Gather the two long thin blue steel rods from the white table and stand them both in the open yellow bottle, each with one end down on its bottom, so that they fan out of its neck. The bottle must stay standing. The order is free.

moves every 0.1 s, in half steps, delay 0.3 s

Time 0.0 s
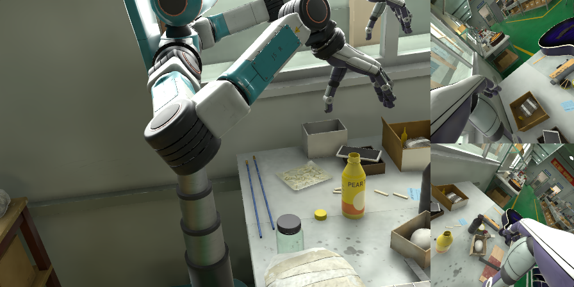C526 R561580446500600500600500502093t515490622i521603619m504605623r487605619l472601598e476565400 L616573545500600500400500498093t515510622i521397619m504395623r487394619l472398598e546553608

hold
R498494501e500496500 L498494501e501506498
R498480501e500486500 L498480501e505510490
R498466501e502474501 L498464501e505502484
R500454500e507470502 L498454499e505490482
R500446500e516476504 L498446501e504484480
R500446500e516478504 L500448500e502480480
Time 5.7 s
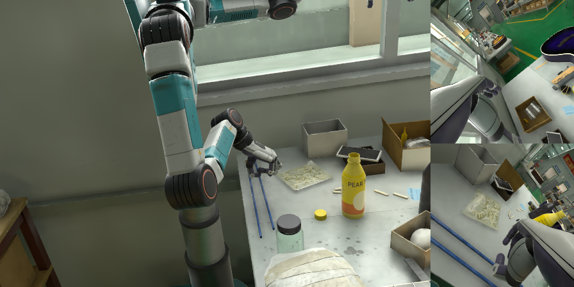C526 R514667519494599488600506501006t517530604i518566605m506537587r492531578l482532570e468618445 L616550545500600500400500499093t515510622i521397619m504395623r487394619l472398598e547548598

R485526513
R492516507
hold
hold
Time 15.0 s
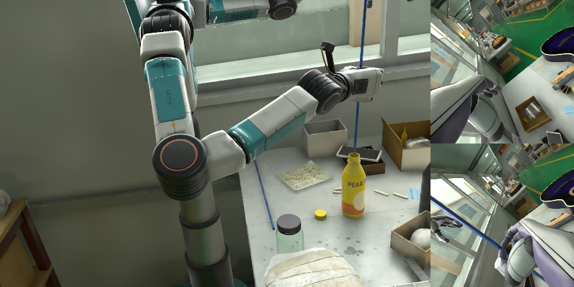C526 R577578488518511598597516480000t517539603i520554602m507533570r492529564l483531556e471587412 L616550545500600500400500498093t515510622i521397619m504395623r487394619l472398598e547548598

R499544498
R497560497501500498500
R495570497
R496574499502500499500
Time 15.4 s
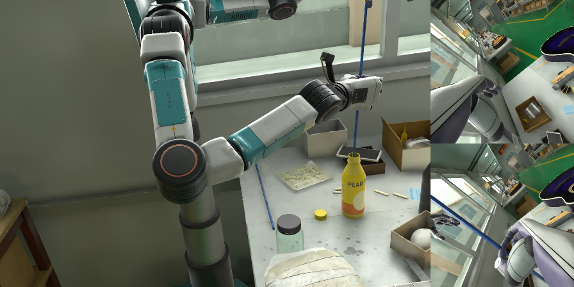C526 R577583488518510598597515480000t517539603i520554602m507533570r492529564l483531556e470590414 L616550545500600500400500498093t515510622i521397619m504395623r487394619l472398598e547548598

R498576501
R498576501502500499500
R498576501
R497574503
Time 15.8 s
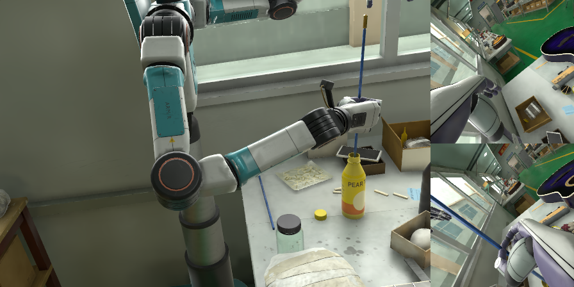C526 R576599487519508598597515480000t517539603i520554602m507533570r492529564l483531556e465600421 L615550545500600500400500498093t515510622i521397619m504395623r487394619l472398598e547548598

R497564503
R497552503
R499538502
R498526501
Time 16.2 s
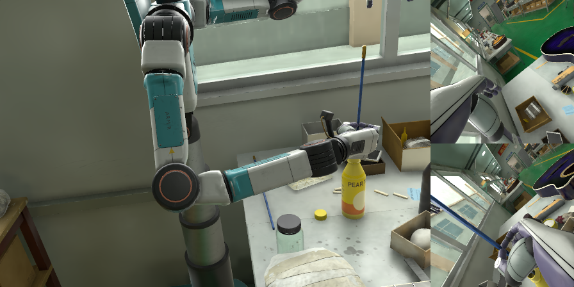C526 R576614488518507598597515481000t517539603i520554603m507533570r492529564l483531556e462611432 L616550545500600500400500498093t515510622i521397619m504395623r487394619l472398598e547548598

R498512501
hold
R500498500
hold
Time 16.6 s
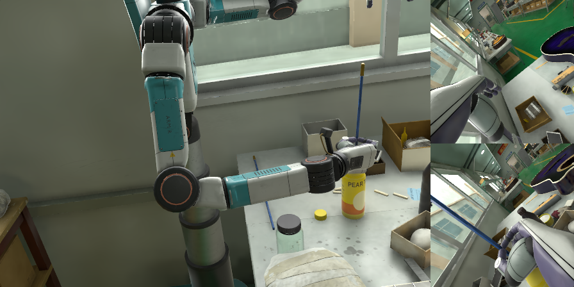C526 R576625488519507598597515481000t517539603i520554603m507533570r492529564l483531556e461615438 L616550545500600500400500498093t515510622i521397619m504395623r487394619l472398598e547548598

hold
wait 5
R498504499
R498508501
R498508501
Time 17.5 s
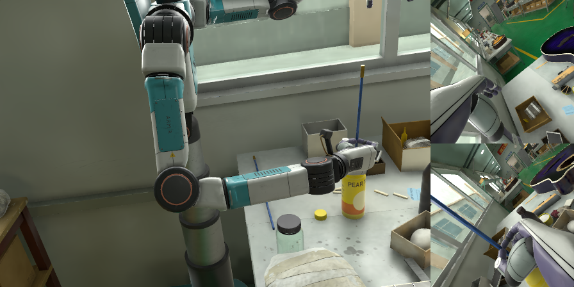C526 R576626488519508598597515480000t517539603i520554603m507533570r492529564l483531556e461615438 L616550545500600500400500498093t515510622i521397619m504395623r487394619l472398598e547548598

R498506501
R498508501
R501512502
R500498500 L500500500
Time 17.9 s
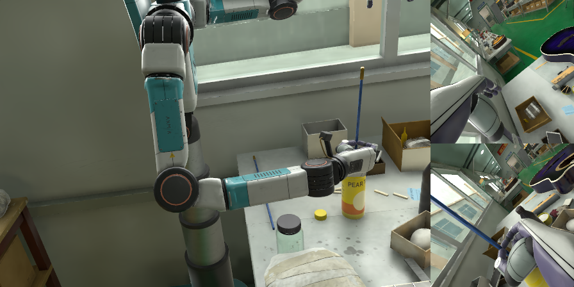C526 R575627488519507598597515480000t518539603i520554603m507533570r492529564l483531556e461615439 L615550545500600500400500499093t515510622i521397619m504395623r487394619l472398598e547548598

R498496501
hold
hold
L499498498
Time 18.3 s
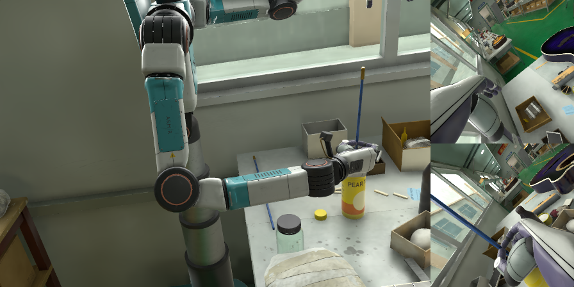C526 R575627488519508598597515480000t518539603i520554603m507533570r492529564l483531556e461615439 L615550545500600500400500498093t515510622i521397619m504395623r487394619l472398598e547548598

hold
Rt502510494i501493496
Rt500501500i500499500r500500499l501500500
Rt500499500i500501500r500500501l500500501
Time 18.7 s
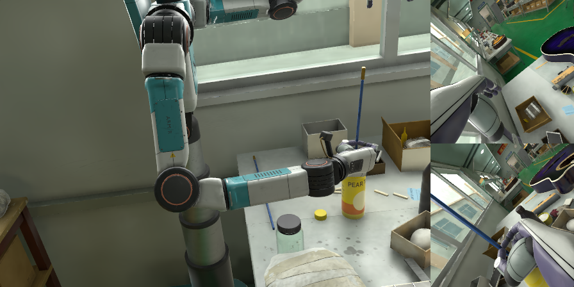C526 R575627488519508598597515481000t518539603i520554603m507533570r492529564l483531556e461615439 L616550545500600500400500498093t515510622i521397619m504395623r487394619l472398598e547548598

Rr499500500l500500501
Rt500499499i500500499r500500499l500500501
Rt500499500i500501500r500500499l500500499
Rt501495500i500504501
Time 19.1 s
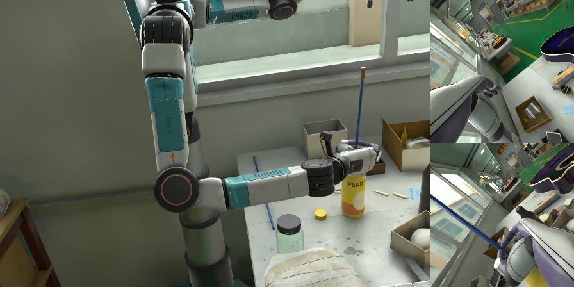C526 R575627488519508598597515481000t518538604i520556604m507533570r492529565l483531557e461615439 L616550545500600500400500498093t515510622i521397619m504395623r487394619l472398598e547548598

Rt500491500i499510502m500500506r500501505l500500506
Rt499488500i498512502m500502509r500501506l501499508
Rt499491501m500502509l500500506
Rt500497500m500503509r499500506l500501507
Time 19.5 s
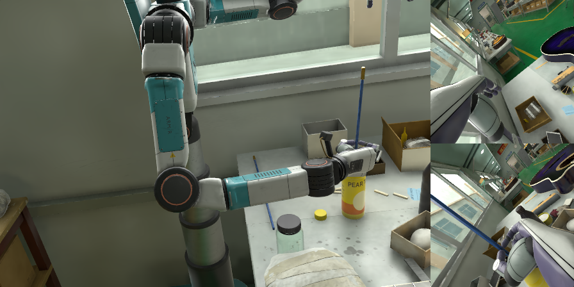C526 R575627488519508598597515481000t518536604i520557603m507533570r492529564l482531556e461615439 L616550545500600500400500498093t515510622i521397619m504395623r487394619l472398598e547548598

Rm500502507r499500505l500501506
Rt500501500m500501503r499500505l500501506e500496492
Rm499501503r500501503e503484476
Rr500501502e507474462
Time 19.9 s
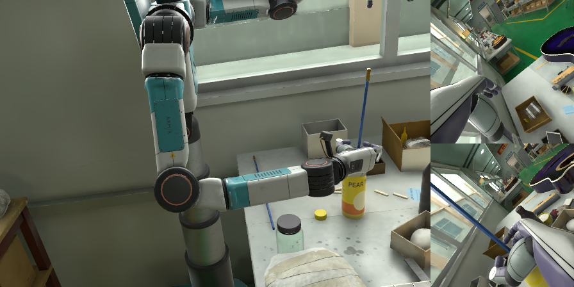C526 R575627488519508598597515481012t518525604i518569606m507535582r492530573l482531565e461615439 L616550545500600500400500498093t515510622i521397619m504395623r487394619l472398598e547548598

Rr500501501l500501502e511470461
R499500496m500500502e508476470
R496500489
R491498478
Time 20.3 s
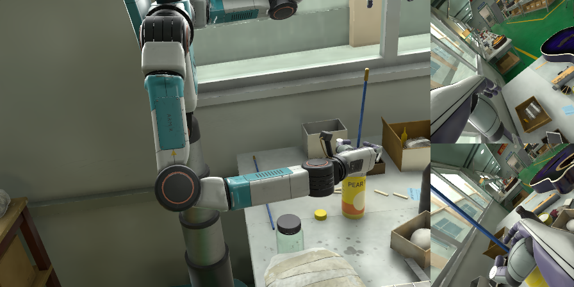C526 R575627488519508598597515480012t517526604i518569606m506536585r491531578l482532569e462612435 L616550545500600500400500498093t515510622i521397619m504395623r487394619l472398598e547548598

R491498463 L498498501
R493500456498500499500
R491500459492500500500 L502500499
R483500465484498501500
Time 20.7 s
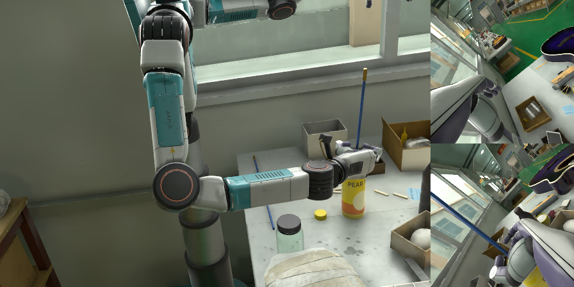C526 R574627484519508598597515481012t517526604i518569606m506536587r491531578l482532570e462609430 L615550545500600500400500498093t515510622i521397619m504395623r487394619l472398598e547548598

R475500474475494499500
R467504487468492499500
R463508501465492500500
R460512514465494500500
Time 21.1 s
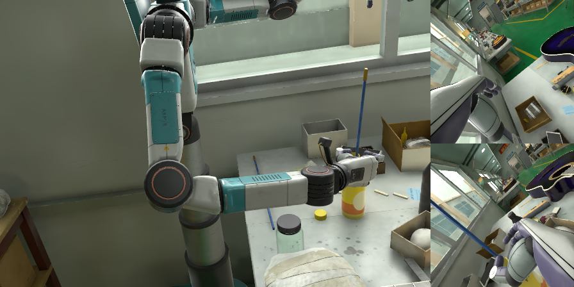C526 R571628476518517597597513480012t517526604i518569606m506536587r491531578l482532570e460605426 L616550545500600500400500499093t515510622i521397619m504395623r487394619l472398598e547548598

R460516525465494500500
R463518528465494500500e535406443
R468514526471494501500e533432463
R472510525479494500500e504486493
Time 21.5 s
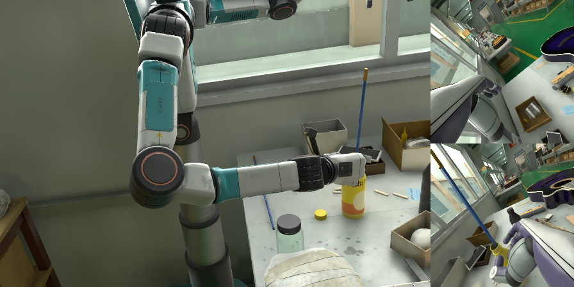C526 R563631477513542590598508482012t517526604i518569606m506536587r491531578l482532570e457592415 L615550545500600500400500498093t515510622i521397619m504395623r487394619l472398598e547548598

R475512527479494500500e477530515
R471518534473494500500
R465524542466494500500
R462528547462494499500 L500500500
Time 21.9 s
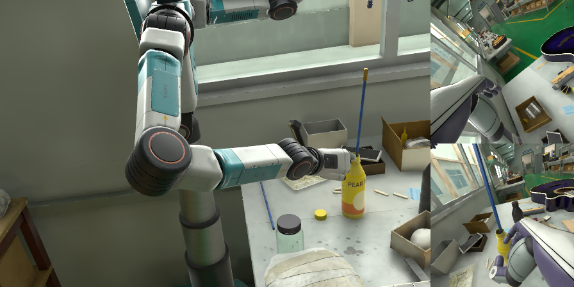C526 R556635482508560580599505486012t517526604i518569606m506536587r491531578l482532570e461580408 L616550545500600500400500498093t515510622i521397619m504395623r487394619l472398598e547548598

R463530549462494499500
R461534552462494499500
R462534554462492499500
R463536557463492501500
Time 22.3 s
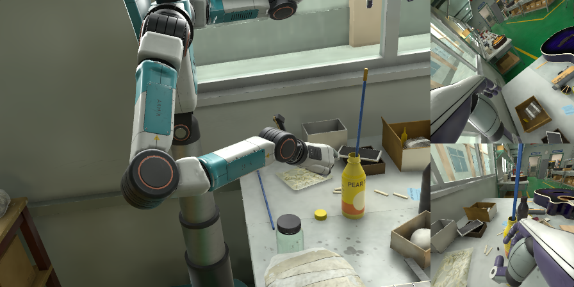C526 R548641491505578562599502489012t517526604i518569606m506536587r491531578l482532570e453594417 L615550545500600500400500498093t515510622i521397619m504395623r487394619l472398598e547548598

R463538557463492501500
R462538560465492500500
R462540560464494499500
R462544560462494499500
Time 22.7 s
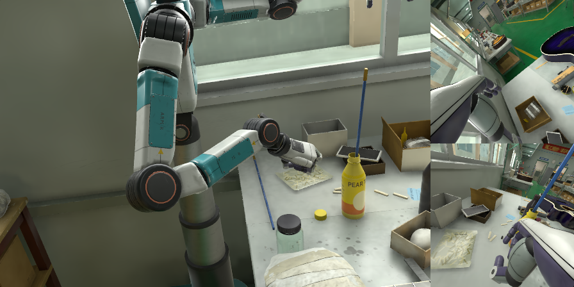C526 R541649501503591541600500494012t517526604i518569606m506536587r491531578l482532570e451608431 L615550545500600500400500498093t515510622i521397619m504395623r487394619l472398598e547548598

R461546562463492501500e499540578
R459548565463492501500e501534577
R457552565465494500500
R454552562477496499500
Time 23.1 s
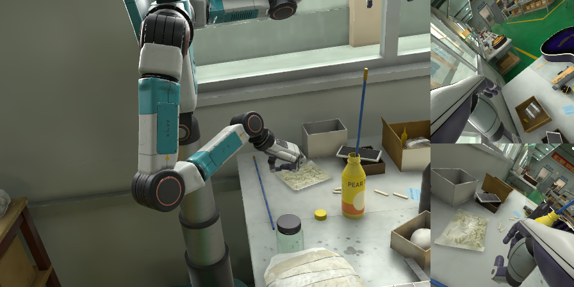C526 R531660515501599510600499500012t517526604i518569606m506536587r491531578l482532570e449619448 L615550545500600500400500498093t515510622i521397619m504395623r487394619l472398598e547548598

R454550556489496499500
R455542539
R457532524e490498503
R466524511e503498489
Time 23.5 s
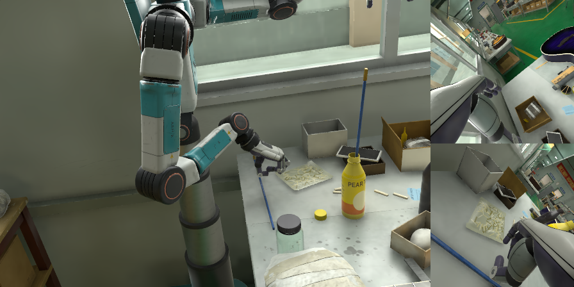C526 R523670527501599489600499504012t517526604i518569606m506536587r491531578l482532570e447625465 L616550545500600500400500498093t515510622i521397619m504395623r487394619l472398598e547548598

R477516501e505498484
R487508498e505498490
hold
hold
